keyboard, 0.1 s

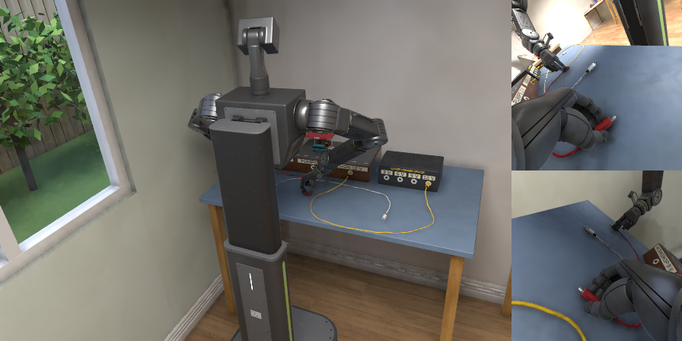R 135 993 1658, -7 100 -6, -82 -2 57, 12, tips 13 27 105, 20 52 105, 5 51 105, -8 34 55, -18 33 50. L -181 993 1846, -4 99 -9, -77 3 64, 12, tips 13 -27 105, 20 -53 105, 5 -51 106, -8 -34 55, -18 -33 50. Base. Camera 1806, -5 46 89, 99 11 0

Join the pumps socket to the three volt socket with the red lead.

R> x12 thumb 0 -4 -1 index 0 -2 0 middle 0 3 0 L> x12 thumb 0 4 -1 index 0 2 0 middle 0 -4 -1
